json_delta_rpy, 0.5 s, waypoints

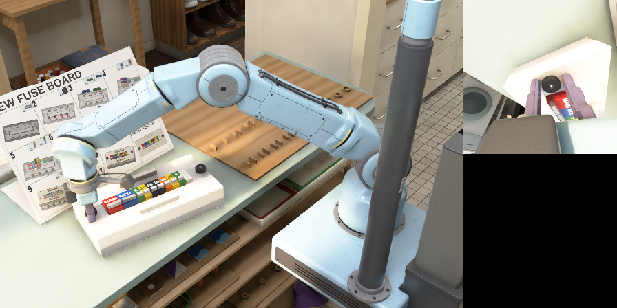R 475 488 75, 0 0 -100, 90 -43 0, 33. Base. Camera -423 960 948, 56 -58 -59, -72 -69 -1

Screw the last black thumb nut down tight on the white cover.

{"arm": {"position": {"x": 0.5, "y": -15.5, "z": 0.8}, "rotation": {"roll": 0.0, "pitch": 0.0, "yaw": 58.7}, "grip": 0.45}, "base": {"forward": 0.0, "left": 0.1, "turn_left": 0.0}}
